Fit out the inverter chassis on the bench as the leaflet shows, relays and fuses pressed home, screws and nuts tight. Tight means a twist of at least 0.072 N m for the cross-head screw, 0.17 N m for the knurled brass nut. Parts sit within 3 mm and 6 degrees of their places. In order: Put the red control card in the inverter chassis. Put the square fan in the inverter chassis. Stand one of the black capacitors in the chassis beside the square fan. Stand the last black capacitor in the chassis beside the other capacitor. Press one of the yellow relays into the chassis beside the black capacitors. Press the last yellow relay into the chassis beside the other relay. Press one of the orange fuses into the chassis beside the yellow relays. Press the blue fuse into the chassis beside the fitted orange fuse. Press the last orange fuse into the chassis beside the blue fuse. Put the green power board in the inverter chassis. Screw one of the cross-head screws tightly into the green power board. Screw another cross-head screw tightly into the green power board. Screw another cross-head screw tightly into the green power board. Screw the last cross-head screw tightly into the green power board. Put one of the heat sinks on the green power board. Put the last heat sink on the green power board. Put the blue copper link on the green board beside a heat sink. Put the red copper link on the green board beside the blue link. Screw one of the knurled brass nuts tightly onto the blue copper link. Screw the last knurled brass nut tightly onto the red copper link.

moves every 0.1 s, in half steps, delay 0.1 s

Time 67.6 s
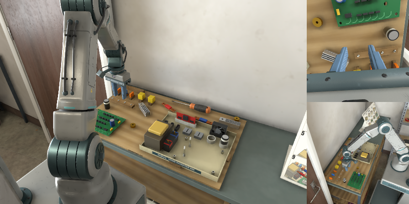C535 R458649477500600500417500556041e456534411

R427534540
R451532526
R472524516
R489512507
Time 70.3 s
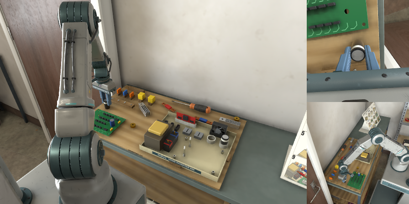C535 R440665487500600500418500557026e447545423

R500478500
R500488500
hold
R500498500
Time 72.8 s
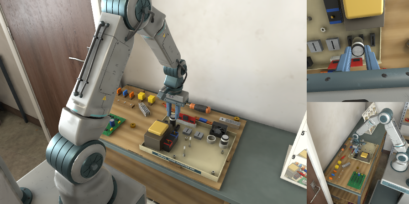C535 R522656444499600501415499553026e486532397

R597498452501498498500
R596500451
R595500452498498499500
R590502456498498499500
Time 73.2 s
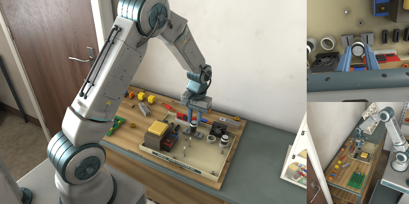C535 R543656433500600501414499552026e496534392

R579508459500498500500
R555518471
R529524483
R511524493
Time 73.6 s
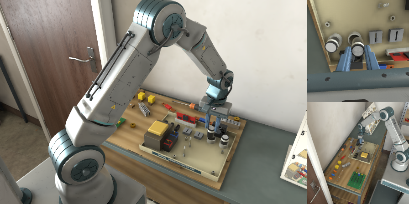C535 R557657426499600501414499550026e505538388

hold
hold
hold
R503510499
R503502499
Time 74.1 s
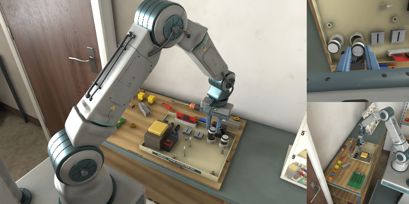C535 R557657425499600501414498550026e506539388

R500496496
R499492495
R497492498498500499500
R498496499
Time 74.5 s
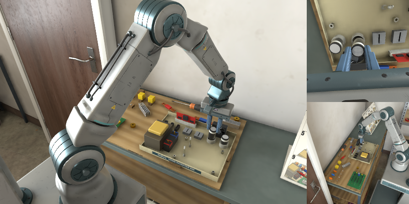C535 R558657425500600501414499551026e505538387

hold
hold
R500500500497500498500
R500500500490500497500
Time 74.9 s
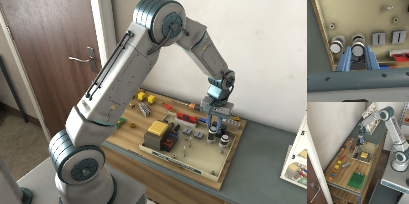C535 R558656424500600500414500551026e505538387

R500500500489498495500
R499500502491498495500
R500500500
hold
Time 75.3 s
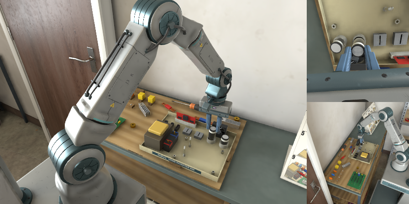C535 R558656424503600493413506550026e503538391

hold
R500502500
R500504500499502502500
R500504500
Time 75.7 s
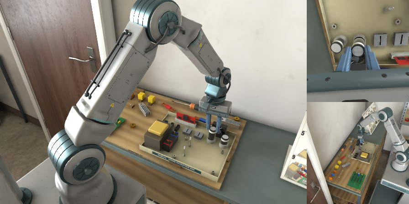C535 R558656424503600493414506550026e503538391

R500504500500500500500
R498504499
R498504499
R500504500
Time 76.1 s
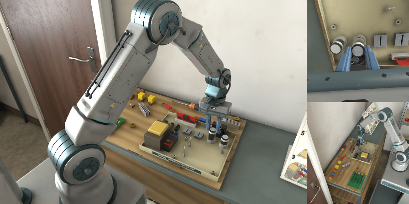C535 R558657424503600493414506550026e503539391

R500506500
hold
hold
hold
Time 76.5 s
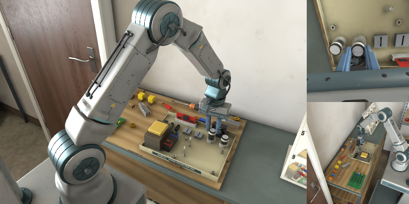C535 R558658424503600493414506550026e504539392

R499506502
R499514502
R500518500
R500514500
R500508500
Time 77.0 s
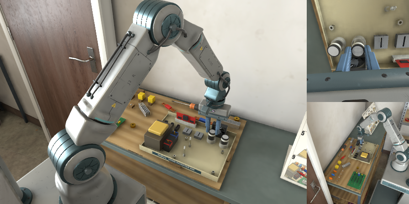C535 R558661425503600493414506550026e505541393

hold
hold
R500502500500500500515
R500502500500500500511
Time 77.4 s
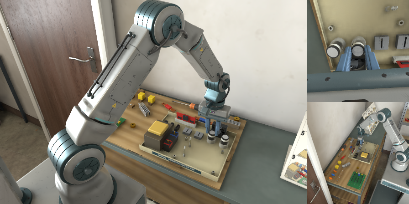C535 R558662424503600493414506550029e505541393

hold
hold
hold
hold
R501478498
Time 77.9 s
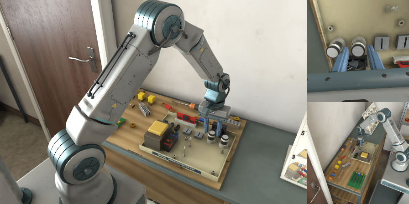C535 R558662424503600493414506550037e505541393

R496458502
R474454527
R450464556502500501505
R434480577
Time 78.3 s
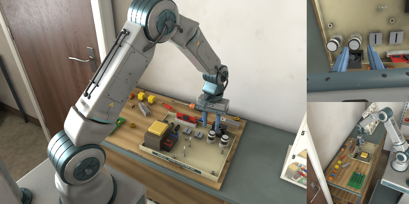C535 R554654428503600493414506550037e501538392

R430490581502500501500e473498526
R427498582503500502500
R428502580
R427502582502500501500
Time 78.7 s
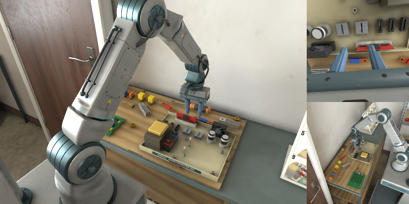C535 R539652446502600495414504550042e495537397

R426500584503500502500
R424498583
R422498581
R425502585503500502500
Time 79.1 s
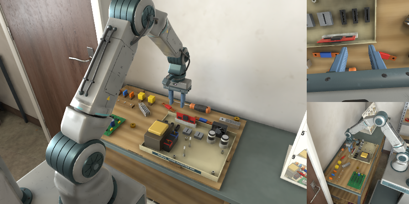C535 R523652464501600496414503551042e488539405

R427504585
R430508581504500500500
R430512581
R434520577503498502500
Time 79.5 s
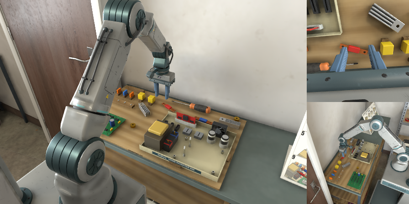C535 R507653482501600499414501551042e482543414

R442526568
R461526549502500501500
R478520529
R493510512
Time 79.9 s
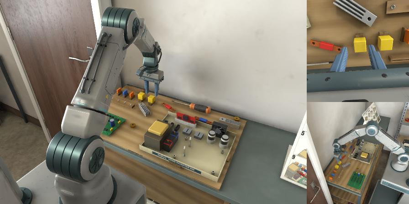C535 R496659495500600499414500550042e477551424

R498502503
hold
hold
R502520497
R502538497503500499500
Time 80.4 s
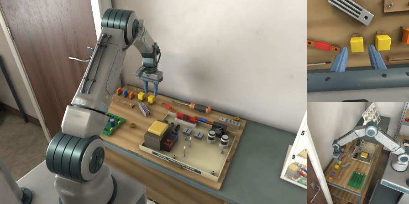C535 R496660496500600500414500550042e477552425

R501542498
R502532501
R500520500
hold
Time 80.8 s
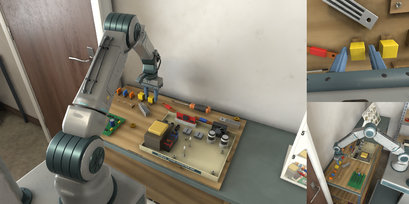C535 R496668495500600501414499550042e478556427

hold
hold
R500498500500500500460
R500498500500500500460
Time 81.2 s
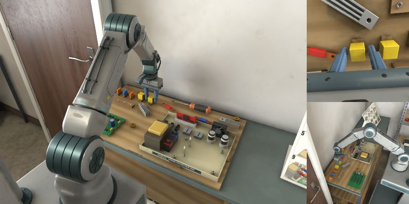C535 R496668495500600501414499550041e478556427

R500500500500500500472
hold
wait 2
R501490498
R501482498
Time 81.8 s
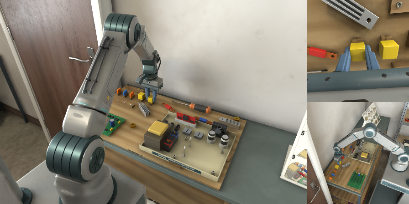C535 R496668495500600501414499550027e478556427

R500478500
R500480500
R500486500
hold
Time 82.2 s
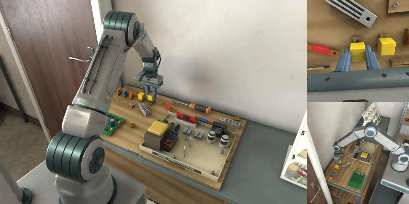C535 R496664495500600501414500550027e478554426

hold
hold
R510486487
R521472473
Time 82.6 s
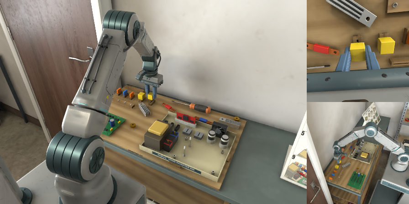C535 R496663495500600501413500550027e478554426

R537460450
R551460432
R560468424
R565478420497500501500
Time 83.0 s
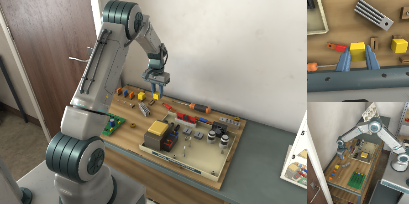C535 R505655483500600501414499550027e480546418

R569490418
R567496417
R570498416
R572498417
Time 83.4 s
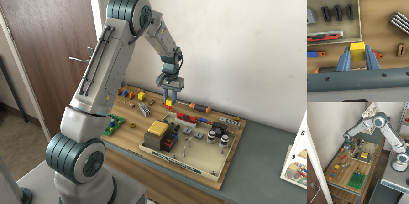C535 R521653463500600500413500550027e488538405

R569498418
R569498418
R567504417
R564512417
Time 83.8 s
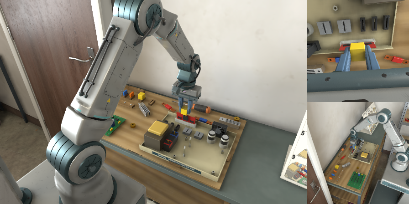C535 R534653448500600500413500550027e493536398

R560524424
R551538435497500501500
R531542460
R512538484
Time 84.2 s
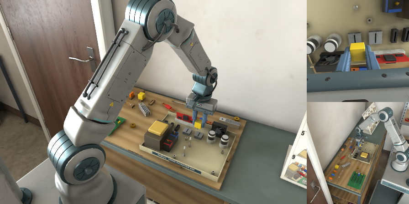C535 R547660432499600499413499550027e502538392

R502522497
hold
hold
hold
hold
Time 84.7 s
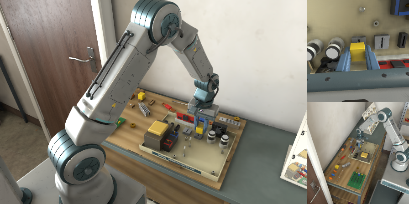C535 R547663431499600499413500550027e503540393

R497504501
R496506500
R497506501
R500504500
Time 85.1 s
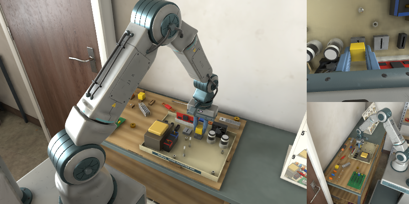C535 R546664432499600499413500550027e503540393

R500504500
R501504498
R501506498
R500508500
